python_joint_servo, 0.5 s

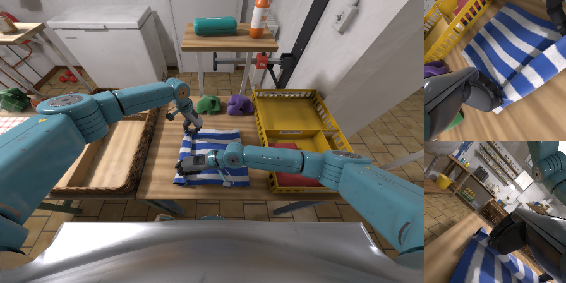R joints 51 23 -88 99 77 -21 -34, 323 109 43, 0 44 -90, 0 90 44, 2, tips 14 39 123, 20 55 125, 4 56 125. L joints 77 17 -92 62 86 -67 -45, 524 112 46, 0 44 -90, 0 90 44, 1, tips 16 -39 124, 22 -57 125, 5 -54 124. Torso joints 338. Base. Head 0 57. Camera 127 1 580, 54 0 -84, 0 -100 0
right.servo_j([0.888, 0.406, -1.536, 1.721, 1.342, -0.366, -0.592])
right.gripper.move(0.002)
right.move_thumb(0.014, 0.039, 0.123)
right.move_index(0.020, 0.055, 0.125)
right.move_middle(0.004, 0.056, 0.125)
left.servo_j([1.351, 0.291, -1.607, 1.086, 1.496, -1.178, -0.788])
left.gripper.move(0.001)
left.move_thumb(0.016, -0.039, 0.124)
left.move_index(0.022, -0.057, 0.125)
left.move_middle(0.005, -0.054, 0.124)
torso.move(0.338)
base.move(0.000, 0.000, 0.000)
head.move(0.001, 1.000)

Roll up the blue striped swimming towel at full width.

right.servo_j([0.890, 0.451, -1.539, 1.747, 1.393, -0.360, -0.643])
right.gripper.move(0.000)
right.move_thumb(0.017, 0.052, 0.118)
right.move_index(0.020, 0.045, 0.121)
right.move_middle(0.004, 0.051, 0.123)
left.servo_j([1.349, 0.250, -1.604, 1.057, 1.487, -1.180, -0.775])
left.gripper.move(0.000)
left.move_thumb(0.017, -0.055, 0.118)
left.move_index(0.020, -0.044, 0.121)
left.move_middle(0.005, -0.051, 0.123)
base.move(0.000, 0.015, 0.000)
